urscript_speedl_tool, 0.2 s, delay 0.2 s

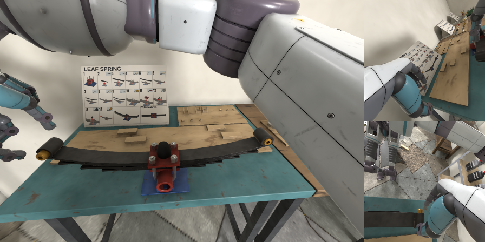R -334 194 247, 11 92 39, -36 40 -84, 35, tips 21 20 153, 21 96 154, 9 54 93. L -529 203 404, 19 97 18, -69 26 -68, 57, tips 21 -19 153, 30 -97 155, 6 -96 155. Base. Head -4 31. Camera 389, 0 52 86, 100 0 0

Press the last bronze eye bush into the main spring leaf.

speedl(in_tool([0.003, -0.004, 0.008, 0.13, -0.09, -0.34]), a=5) # right
rq_move(180) # right
set_thumb([0.000, 0.000, 0.000]) # right
set_index([0.000, 0.000, 0.000]) # right
set_middle([0.000, 0.000, 0.000]) # right
speedl(in_tool([0.000, 0.000, 0.000, 0.00, 0.00, 0.00]), a=5) # left
rq_move(134) # left
set_thumb([0.000, 0.000, 0.000]) # left
set_index([0.000, 0.000, 0.000]) # left
set_middle([0.000, 0.000, 0.000]) # left
set_base([0.000, 0.000, 0.00])
set_head([0.00, 0.00])
